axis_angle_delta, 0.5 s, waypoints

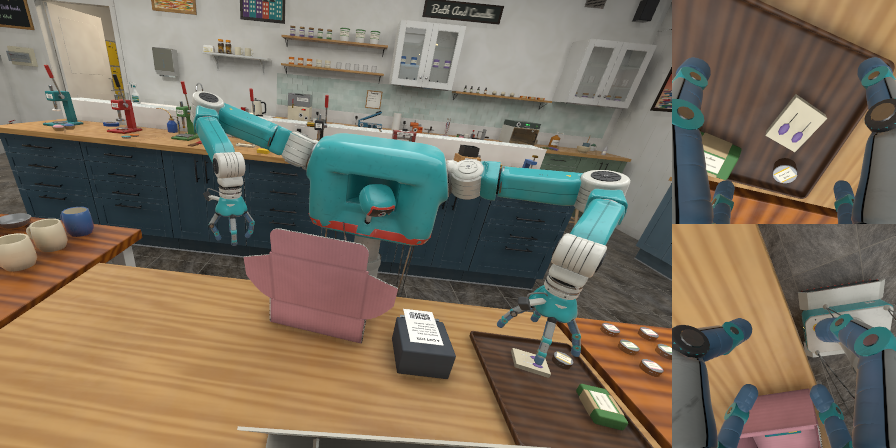R 310 -369 956, 0 0 -100, -59 81 1, 66, tips 0 -40 123, 39 0 123, 0 40 123, -40 0 123. L 398 447 922, 0 -1 -100, -24 -97 1, 126, tips 0 73 123, 73 0 123, 0 -73 123, -73 0 123. Base. Camera 1019 99 1387, -89 -20 -41, -26 96 9

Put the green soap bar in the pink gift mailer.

right position: 0.0 0.0 0.0; rotation: -0.11 0.97 -0.23 0.1; thumb: 0.0 0.0 0.0; index: 0.0 0.0 0.0; middle: 0.0 -0.1 0.0; ring: 0.1 0.0 0.0
left position: 3.8 12.7 -2.5; rotation: 0.03 -0.01 1.00 14.4; thumb: 0.0 0.0 0.0; index: 0.0 0.0 0.0; middle: 0.0 0.0 0.0; ring: 0.0 0.0 0.0
base: 0.0 0.0 0.0
